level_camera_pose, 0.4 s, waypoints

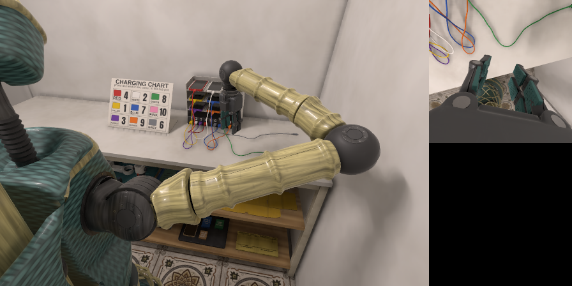R 82 459 858, 6 100 7, 74 0 -68, 48. Base. Camera 1392, 1 54 84, 100 -3 0
R520615464506600507574500432048 B500500500

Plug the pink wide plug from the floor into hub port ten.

R520615464507600507574500432048 B398495555
